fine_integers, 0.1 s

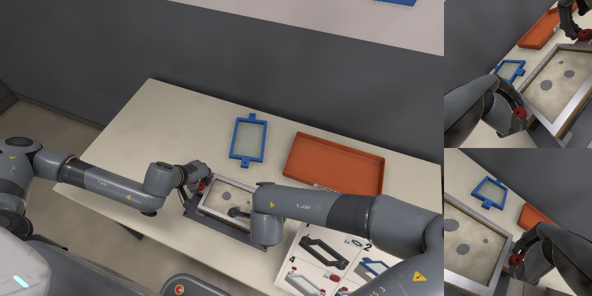R 442 -173 943, 0 0 -100, 99 -13 0, 23, tips 16 26 123, 25 65 125, 6 66 125, -14 43 56. L 446 60 944, 0 0 -100, -95 30 0, 23, tips 16 -25 123, 25 -64 124, 6 -65 124, -13 -42 57. Base. Camera 156 -164 1699, 50 24 -83, 39 -92 -3
44172,-17251,94327,23622,20710,0,2316,1605,2572,12342,2514,6497,12477,560,6579,12466,-1355,4271,5606,44569,6016,94396,18525,-25372,38,2312,1624,-2508,12347,2510,-6440,12429,560,-6499,12424,-1344,-4161,5693,0,0,0

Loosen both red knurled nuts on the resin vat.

44301,-17201,94342,27566,15079,13,3579,1651,1770,12342,2614,7396,12478,560,7434,12468,-1355,4171,5956,44453,6138,94393,12496,-28793,-101,3564,1677,-1760,12346,2611,-7396,12429,560,-7443,12423,-1344,-4111,6043,-1,-1,5
